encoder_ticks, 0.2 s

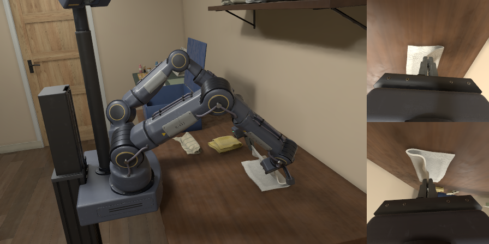R joints 10 56 -7 75 44 53 40, 606 -154 85, 19 71 -68, -97 1 -25, 3. L joints -18 58 -12 77 -14 34 110, 619 74 80, 26 -9 -96, 96 -1 26, 3. Torso joints 544. Base. Camera 52 -1200 711, 19 92 -33, 97 -23 -8
2156,2688,1965,2901,2553,2650,2506,3,1839,2707,1917,2924,1894,2438,3295,3,544,0,0,2048

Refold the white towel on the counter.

2176,2679,1987,2959,2573,2589,2433,1,1825,2703,1895,2980,1883,2361,3314,0,544,0,0,2048
